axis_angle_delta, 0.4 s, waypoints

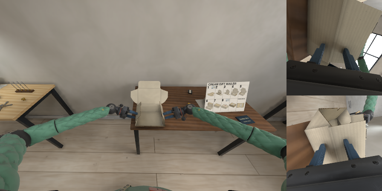R 649 -194 92, 0 91 -41, 0 41 91, 50. L 652 72 93, -1 -91 -41, 0 -41 91, 51. Base. Head 0 41. Camera 146 -1 777, 75 0 -67, 0 -100 0

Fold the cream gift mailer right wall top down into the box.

right position: 0.1 -3.2 0.6; rotation: 1.00 0.01 -0.07 4.8; gripper: 3.0
left position: 0.2 3.2 0.7; rotation: -0.99 -0.10 0.06 4.6; gripper: 3.0
base: 0.0 0.0 0.0
